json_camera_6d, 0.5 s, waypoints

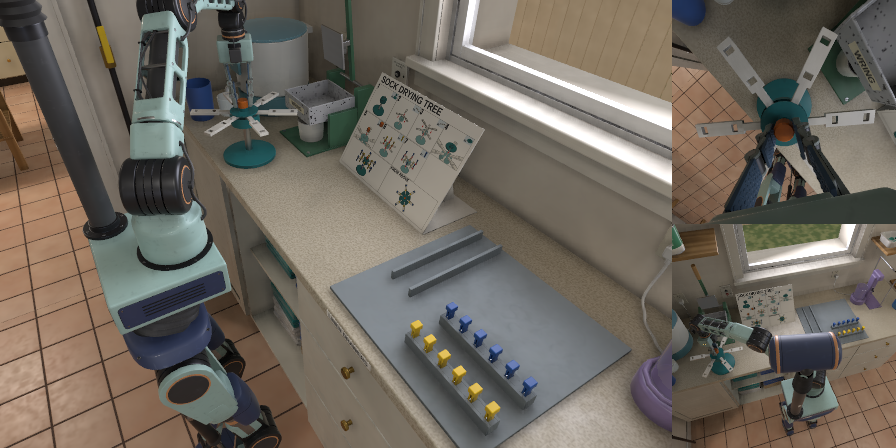R -283 -376 1412, 0 78 63, 99 -10 12, 30. Base. Camera 793, 0 -78 -63
{"arm": {"position": [-0.283, -0.376, 1.412], "rotation": [-0.161, -0.623, 0.766, 0.987, -0.105, 0.122], "gripper": 0.030}, "base": [0.000, 0.000, 0.000]}

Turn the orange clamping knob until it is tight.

{"arm": {"position": [-0.283, -0.376, 1.411], "rotation": [-0.142, -0.624, 0.768, 0.990, -0.093, 0.107], "gripper": 0.044}, "base": [0.000, 0.000, 0.000]}
